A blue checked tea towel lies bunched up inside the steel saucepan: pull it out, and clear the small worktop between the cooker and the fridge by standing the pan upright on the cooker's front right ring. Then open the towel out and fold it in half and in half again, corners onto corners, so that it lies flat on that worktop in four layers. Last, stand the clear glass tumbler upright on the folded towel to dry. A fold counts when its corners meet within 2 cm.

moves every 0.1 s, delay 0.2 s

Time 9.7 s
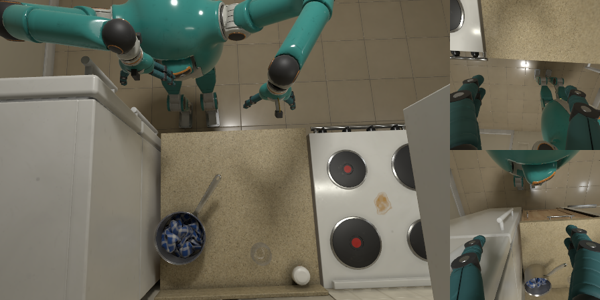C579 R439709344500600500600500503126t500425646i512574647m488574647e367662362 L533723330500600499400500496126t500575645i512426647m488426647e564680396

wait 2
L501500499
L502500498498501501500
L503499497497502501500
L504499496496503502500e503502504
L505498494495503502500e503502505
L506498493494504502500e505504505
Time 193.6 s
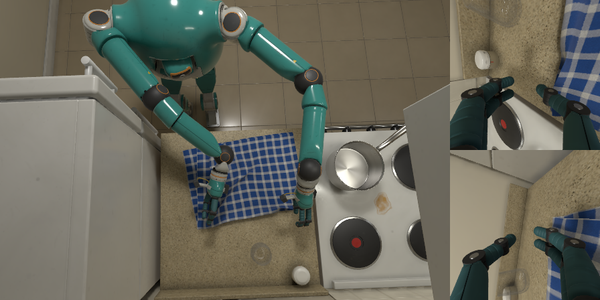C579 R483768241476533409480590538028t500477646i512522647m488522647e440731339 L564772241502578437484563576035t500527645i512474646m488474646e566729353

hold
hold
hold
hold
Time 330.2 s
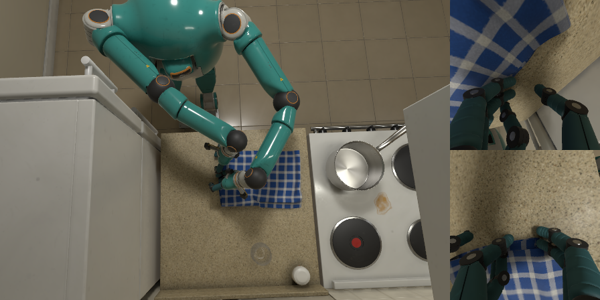C579 R490786294472595487518519597036t500473645i512526647m488526646e445726344 L488785273442582503434455440029t500524645i512478646m488477646e551746340

R500503500 L500502495
Rm500506502 L500502495i500498501
L500502496
hold
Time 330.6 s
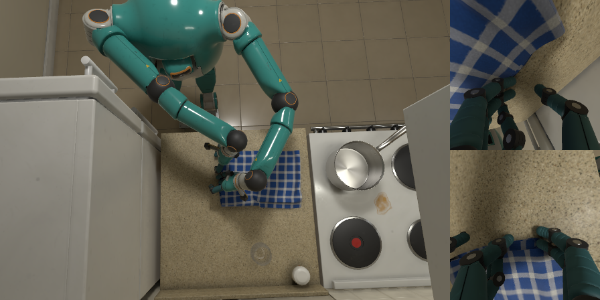C579 R490786294472595487518519597036t500473645i512526647m488526646e445726344 L488785272442582503434455440029t500524645i512478646m488477646e549746339

L501502498
hold
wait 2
L501495498
L503489495
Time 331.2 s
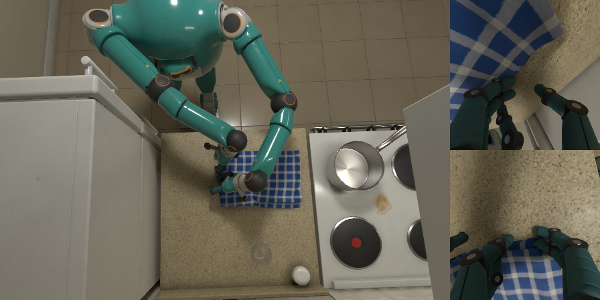C579 R490786294472595487518519597036t500473645i512526647m488526646e444726344 L488785271442582503434455440030t500524645i512477647m488477646e549746339

L507489487497499499500
L511495480494498497500i500500499
L512499478494498497500
L509501480495498498500
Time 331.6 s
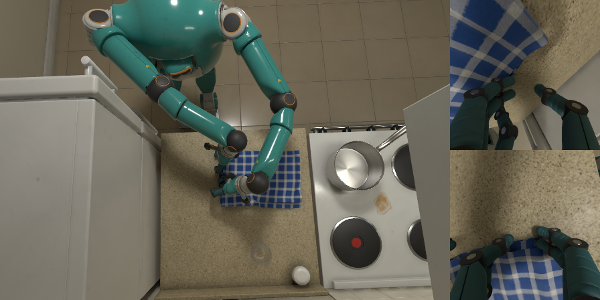C579 R490786294472595487518519597036t500473645i512526647m488526646e444726344 L490781267443582500434454440030t500524645i512476647m488477646e548744338

L505503483495498498500
Rm500506502 L503503484495498498500
L502503486496499499500
L501503488
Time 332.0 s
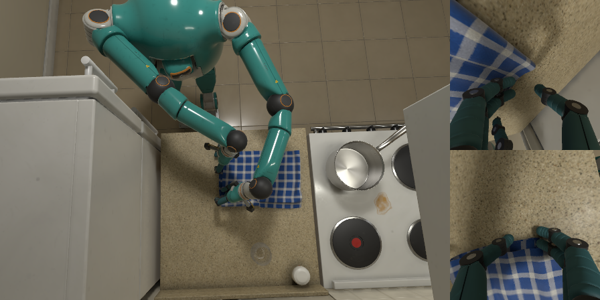C579 R490786294472595487518519597036t500473645i512526647m488526646e444726344 L494781259446584491434452442030t500524645i512477646m488477646e544742336

L500502489498499500500
L500501489498499499500
L500502490498499499500i500501500
L501502490498499500500
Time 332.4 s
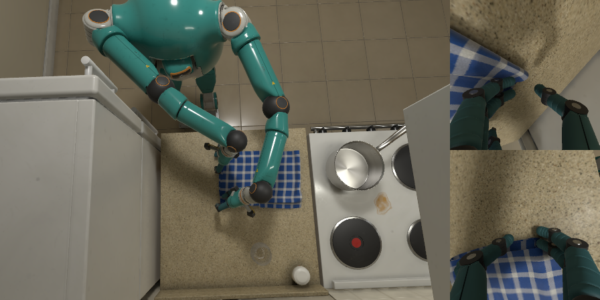C579 R490786294472595487518519597036t500473645i512526647m488526647e444726344 L494782253447584488434450443030t500524645i512476646m488477646e541741334

L501502491
L500502491498500500500
L500502491i500500501
L501502491498499500500
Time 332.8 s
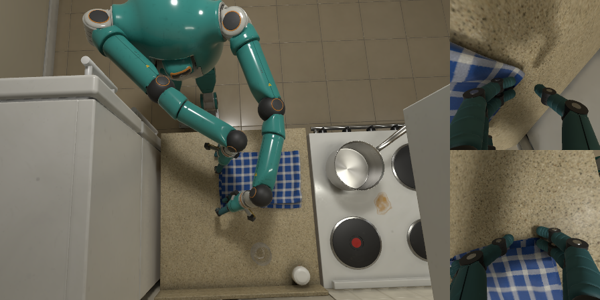C579 R490786294472595487518519597036t500473645i512526647m488526647e444726344 L494783249447584485435449444030t500524645i512477646m488477646e537741332

L500501494
hold
hold
hold
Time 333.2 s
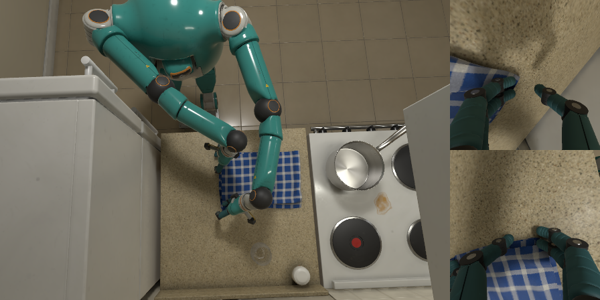C579 R490786294472595487518519597036t500473645i512526647m488526647e444726344 L494783246447583483435448445030t500524645i512477647m488477646e533740331

R500501501
R500498501
R499494502500499502500
R499491504500500503500m500504501
R499491508500500504500m500498499
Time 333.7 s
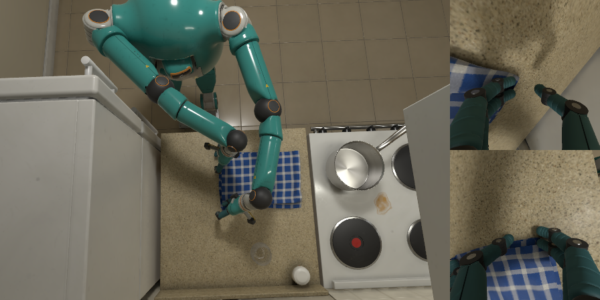C579 R490786294472595487518519597037t500473645i512526647m488528648e444726344 L494783246448583483435448445030t500524645i512477647m488477646e533740331

R499493512500500506500m500495498
R498497514499501507500
R499500515499501507500
R500501512500500506500
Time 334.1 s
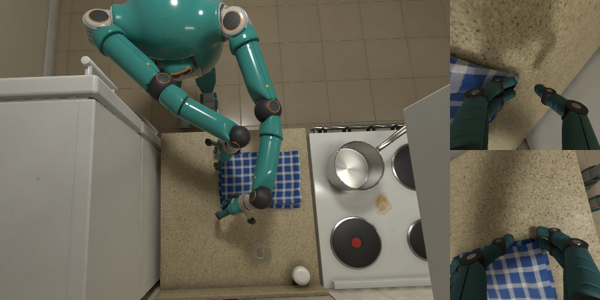C579 R489782298466593487516520597037t500473645i512526647m488529647e446724346 L494783246448583483435448445030t500524645i512477647m488477646e533740331

R500502509500500504500m500499500
hold
hold
hold
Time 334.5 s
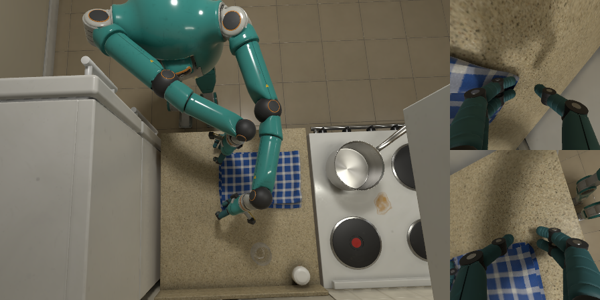C579 R489782303458590486515522596036t500473645i512526647m488527646e448725348 L494783246447583483435448445030t500524645i512477647m488477646e533740331

hold
L502492502t500504500i500496499m500496500
L505484504500501499500t500513500i500487499m500487500
L511484506499503496500t500520500i500480500m500480500
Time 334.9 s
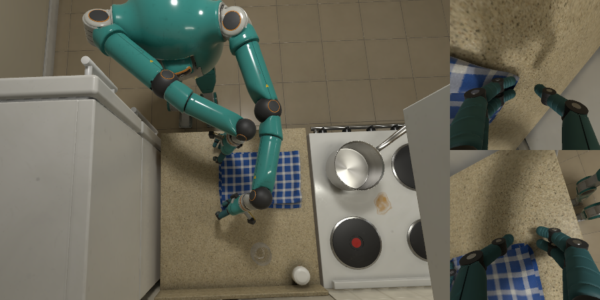C579 R489782303458589486515522596036t500473645i512526647m488526646e448725348 L494783247447583483435448445030t500524645i512477647m488477646e533740331

R501500500 L516490508498505493500t500521500i500479500m500479500
R503500495500500496500 L521496510496508489500t500514500m500486500
R506499489501500492500 L525499511495510487500
R508499483501499488500 L526500511496510486500
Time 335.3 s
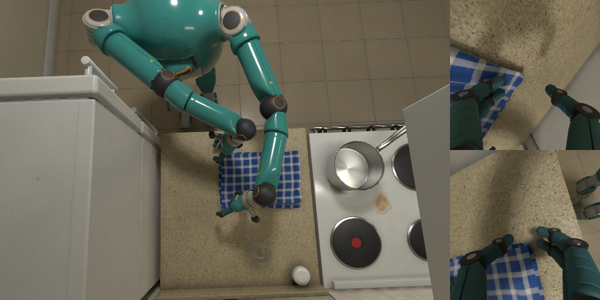C579 R489782303458590486515522596036t500473645i512526647m488526646e449725348 L500777250453587484428452450071t500545646i512457647m488456647e538737332

R511502481501499486500 L526500511496510486500
R510504481501499485500 L526499511496510486500
R510507484500499487500 L526501512496510486500
R507507487500500491500 L525500512496510486500
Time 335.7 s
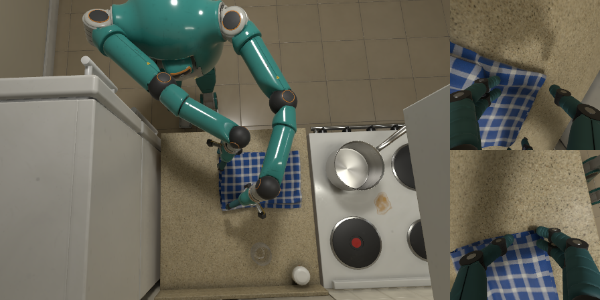C579 R494783295478597487518517597036t500473645i512526647m488526646e444724344 L514777255472595483411468467079t500549646i512452646m488453647e547733337

R504509493500500495500 L526500512496510486500
R502508497500499497500 L526500511495511486500
R501505498 L526501511495510486500
R500503499 L526502511496509487500
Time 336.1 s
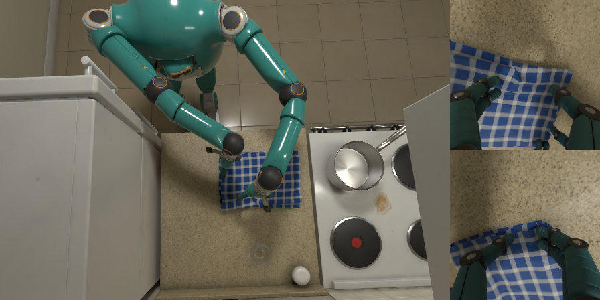C579 R496786292487598487519515597036t500473645i512526647m488526646e443726343 L524777259488597480403484481079t500549646i512452646m488453647e553732341

R500504500i500500499 L528503512497509488500
L532506512498506493500
R500503499 L536508511
Rm500501501 L533510508
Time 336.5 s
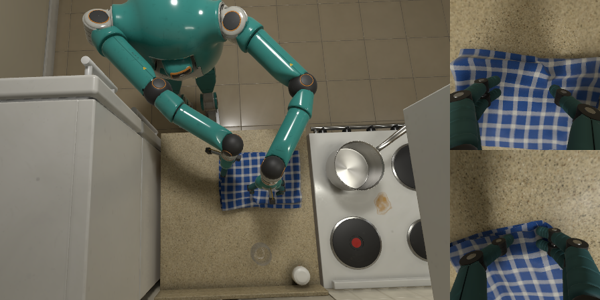C579 R496787291488599488519514597035t500473645i512526646m488525646e442726342 L536778265503597474400502496079t500549646i512452646m488453647e561730347

L524511504
L514512499
L507513495
Ri500500501 L503509495
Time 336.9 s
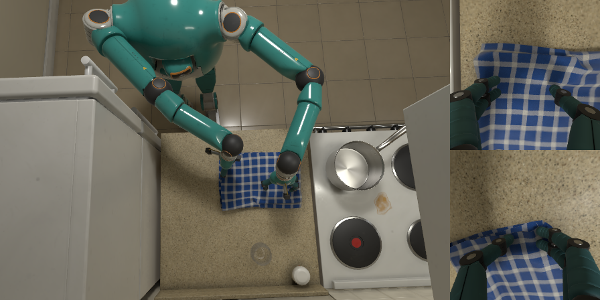C579 R496787291489599488519514597035t500473645i512526646m488526646e442726342 L549783268503597474400502496079t500549646i512452646m488453647e568731354

hold
Rm500501502 L500500500
hold
Ri500501500m500502501 L500500499
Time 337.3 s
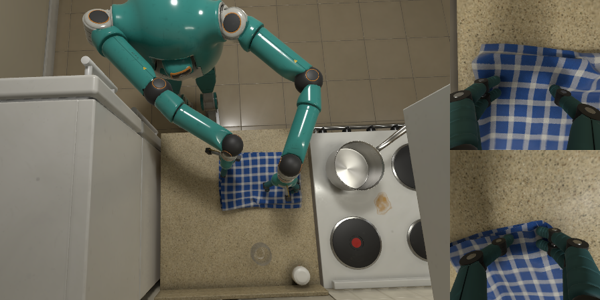C579 R496787291489599488519514597035t500473645i512526647m488526646e442726342 L550786266503597474400502496079t500549646i512452646m488453647e567732354

Rm500502501 L500501494
L500501489
L500501487
L500501487
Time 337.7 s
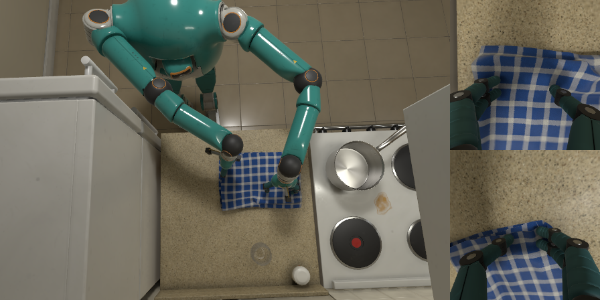C579 R496787291489599488519514597036t500473645i512526647m488526647e442726342 L550786265503597474400502496079t500549646i512452646m488453647e567733353

Rm500502501 L501501487
L501501487
L501500487
L501500487
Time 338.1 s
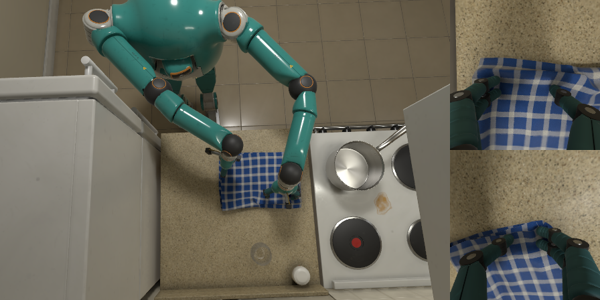C579 R496787291489599488519514597036t500473645i512526647m488526647e442726342 L550786259503597474400502496079t500549646i512452646m488453647e562733348

L501501487
L501500487
L501500487
L500501487
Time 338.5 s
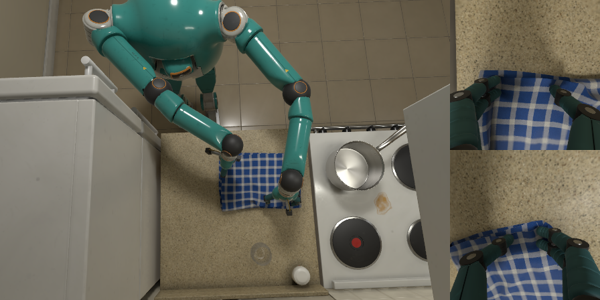C579 R496787291489599488519514597036t500473645i512526647m488526647e442726342 L551786254503597474400502496079t500549646i512452646m488453647e557734344

Rm500503501 L500501488499500499500
L501500489
L501500489499500500500
L500500490498500500500
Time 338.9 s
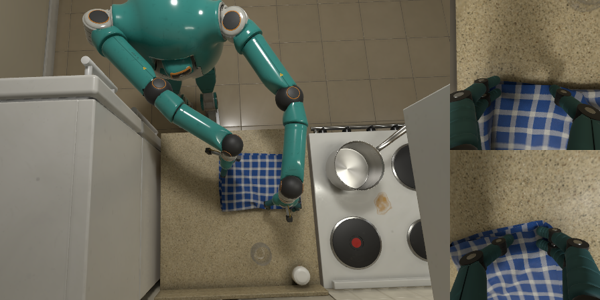C579 R496787291489599488519514597036t500473645i512526647m488526647e442726342 L551786249504596474400503496079t500549646i512452646m488453647e551734339

L500501494
hold
hold
hold
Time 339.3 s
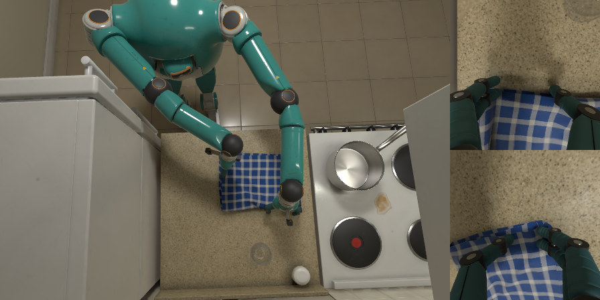C579 R496787291489599488519514597036t500473645i512526647m488526647e442726342 L551786245504596472400503496079t500549646i512452646m488452647e547734336

hold
Ri500499500 L499492499
Rm500502501 L498484499500499500500
L497483501501496501500
L497487504501492502500
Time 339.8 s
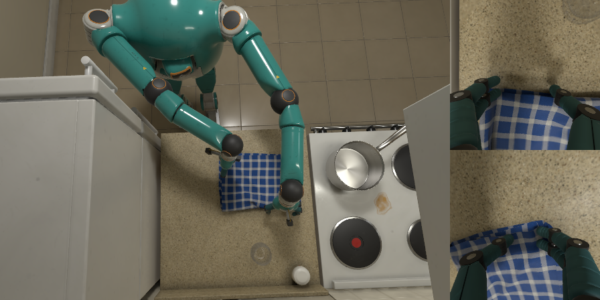C579 R496787291489599488519514597036t500473645i512526647m488526647e442726342 L550784245504596472400503496079t500549646i512452646m488452647e546733336

L496492508502488503500
L496496511502484503500
L496498511502483504500
L497499512502483504500
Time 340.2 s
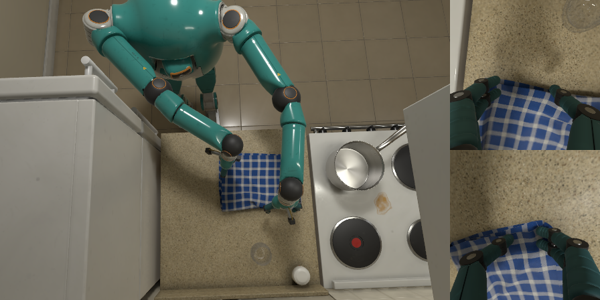C579 R496787291489599488519514597036t500473645i512526647m488526647e442726342 L549778248505597475402500482079t500549646i512452646m488452647e547730337

Ri500501500 L497499512502482504500
L497499512503482504500
L497498512503483504500
L497498512502483504500
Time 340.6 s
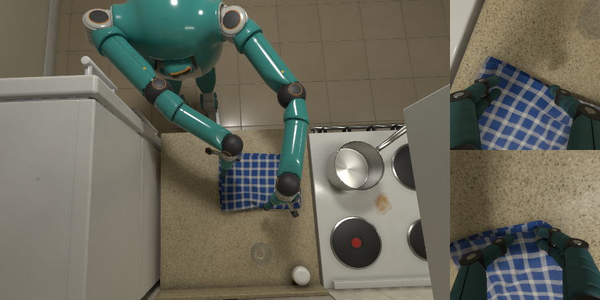C579 R496787291489599488519514597036t500473645i512526647m488526647e442726342 L547778254505597478410495456079t500549646i512452646m488452647e552730340

L497499512502483504500
L498500511503483504500
L499501510503483504500
L500501510502483503500
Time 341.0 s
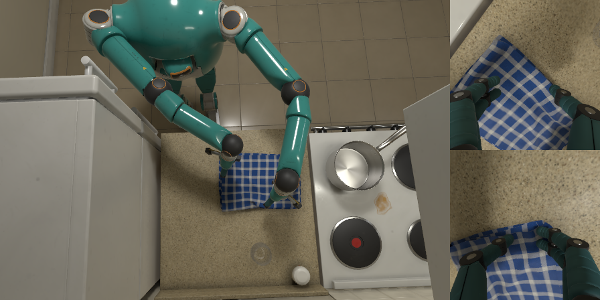C579 R496787291489599488519514597036t500473645i512526647m488526647e442726342 L546777259505598483426492434079t500549646i512452646m488452647e555729342

L502501511502483502500
L502502510503483502500
L502503509503483502500
L503503508503482501500
